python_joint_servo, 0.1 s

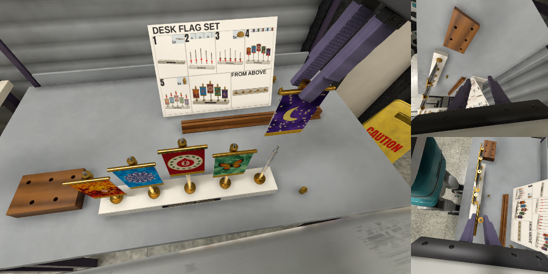R joints 133 66 -104 119 -52 87 -33, 348 -208 353, 2 34 -94, 100 -4 1, 22. L joints 84 93 -78 97 123 -68 -51, 462 411 263, 42 -53 -74, 78 62 0, 51. Torso joints 354. Base. Head -10 55. Camera 141 -12 552, 57 -10 -82, -17 -99 0
right.servo_j([2.325, 1.156, -1.814, 2.070, -0.906, 1.526, -0.576])
right.gripper.move(0.022)
left.servo_j([1.466, 1.617, -1.359, 1.697, 2.149, -1.186, -0.898])
left.gripper.move(0.051)
torso.move(0.354)
base.move(0.000, 0.000, 0.000)
head.move(-0.172, 0.960)

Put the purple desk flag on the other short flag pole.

right.servo_j([2.350, 1.219, -1.793, 2.173, -0.878, 1.535, -0.520])
right.gripper.move(0.000)
left.servo_j([1.468, 1.616, -1.356, 1.697, 2.147, -1.189, -0.894])
torso.move(0.353)
